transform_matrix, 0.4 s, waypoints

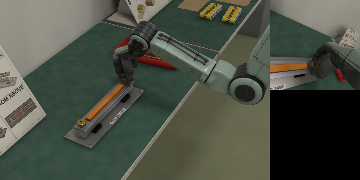R 618 145 921, -1 0 -100, 95 -30 -1, 28, tips 20 35 147, 31 83 149, 8 80 149, -13 48 76. Camera -263 870 1737, 60 -52 -61, -68 -74 -4
matrix: 0.299 0.954 -0.006 0.618 0.954 -0.299 -0.002 0.145 -0.003 -0.006 -1.000 0.921; gripper: 0.028; thumb: 0.020 0.035 0.147; index: 0.031 0.083 0.149; middle: 0.008 0.080 0.149; ring: -0.013 0.048 0.076

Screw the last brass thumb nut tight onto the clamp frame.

matrix: -0.134 0.991 -0.001 0.619 0.991 0.134 0.001 0.145 0.001 -0.001 -1.000 0.922; gripper: 0.038; thumb: 0.019 0.028 0.148; index: 0.031 0.085 0.150; middle: 0.008 0.085 0.150; ring: -0.014 0.049 0.080
